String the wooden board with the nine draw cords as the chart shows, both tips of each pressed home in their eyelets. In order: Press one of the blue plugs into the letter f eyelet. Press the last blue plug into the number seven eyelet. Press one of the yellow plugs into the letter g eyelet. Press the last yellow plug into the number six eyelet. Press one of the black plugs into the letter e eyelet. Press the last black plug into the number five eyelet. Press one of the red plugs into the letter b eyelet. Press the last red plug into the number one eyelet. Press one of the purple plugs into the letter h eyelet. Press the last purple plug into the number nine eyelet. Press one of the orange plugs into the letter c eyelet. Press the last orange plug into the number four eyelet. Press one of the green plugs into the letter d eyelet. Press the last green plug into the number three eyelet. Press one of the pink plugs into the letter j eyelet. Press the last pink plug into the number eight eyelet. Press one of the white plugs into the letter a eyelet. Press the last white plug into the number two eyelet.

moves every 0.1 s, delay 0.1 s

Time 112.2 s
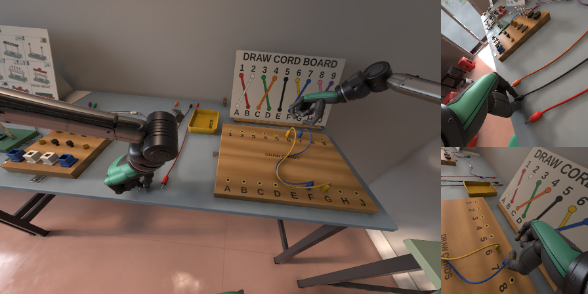C543 R572570366473595484443497582013t517527607i517567608m507543574r490540566l478540559e613521273 L450586306499600500599501485000t515463624i516440625m506456569r490460561l479460555e409501267

R495496498502499500500 L501500500m500500497r500499497l500499498
R489492494504497499500 L501495499499501499500
R480486489507495499500 L499487500500503499500m500500497r500499498l500499498
R471479484509493498500 L496478500500506500500
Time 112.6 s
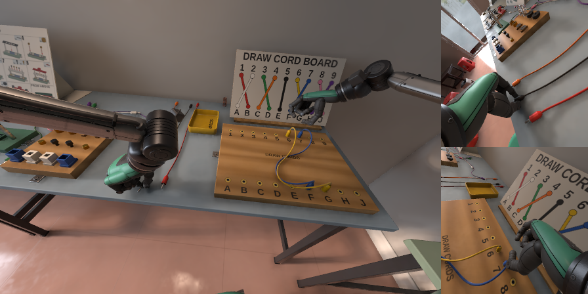C544 R570568365473595486442495581013t517527607i517567608m507543574r490540566l478540559e614521271 L451585305500600499599500485000t515463624i516440625m506456566r490459558l478459553e409500266

R465474480511492497500 L491472500500513500500m500499498r500499498l500499498
R461473478512491497500 L488469501500521500500
R460472478513491498500 L484468502500528500500e472489465
R460472478513491498500 L481468503500532500500e467494458
